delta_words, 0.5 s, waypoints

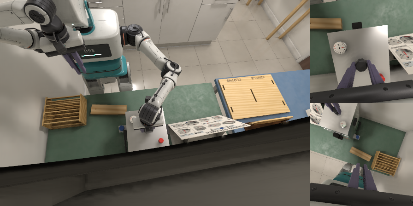R -279 556 377, 6 100 -7, -95 3 -32, 12. L 17 763 171, 0 100 0, 99 0 17, 39. Base. Camera 1056, 7 92 39, 100 -8 0

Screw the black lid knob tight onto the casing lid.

L right 0 open 20 B500500500
